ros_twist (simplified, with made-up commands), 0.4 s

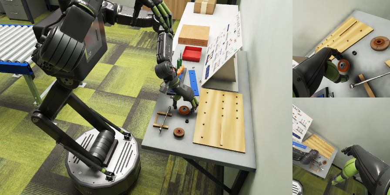R 405 -136 1281, 0 0 -100, 100 0 0, 96, tips 15 -12 123, 21 106 124, 4 106 125, -13 107 122, -28 104 102. L 530 -19 823, -1 0 -100, -100 0 1, 64, tips 15 -8 124, 23 -87 125, 6 -86 126, -10 -40 66, -21 -39 60. Base. Camera 595 -816 1599, -22 71 -67, 96 27 -3

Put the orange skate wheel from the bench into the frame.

right_twist: {linear: {x: 0.000, y: 0.000, z: 0.000}, angular: {x: 0.00, y: 0.00, z: 0.00}}
right_gripper: {position: 0.096}
right_thumb: {thumb_x: 0.000, thumb_y: 0.000, thumb_z: 0.000}
right_index: {index_x: 0.000, index_y: 0.000, index_z: 0.000}
right_middle: {middle_x: 0.000, middle_y: 0.000, middle_z: 0.000}
right_ring: {ring_x: 0.000, ring_y: 0.000, ring_z: 0.000}
right_little: {little_x: 0.000, little_y: 0.000, little_z: 0.000}
left_twist: {linear: {x: 0.000, y: -0.001, z: -0.011}, angular: {x: 0.00, y: 0.00, z: 0.00}}
left_gripper: {position: 0.062}
left_thumb: {thumb_x: 0.000, thumb_y: -0.006, thumb_z: 0.000}
left_index: {index_x: 0.000, index_y: 0.008, index_z: -0.001}
left_middle: {middle_x: 0.000, middle_y: 0.006, middle_z: 0.000}
left_ring: {ring_x: 0.000, ring_y: 0.000, ring_z: 0.000}
left_little: {little_x: 0.000, little_y: 0.000, little_z: 0.000}
cmd_vel: {linear: {x: 0.000, y: 0.000}, angular: {z: 0.000}}
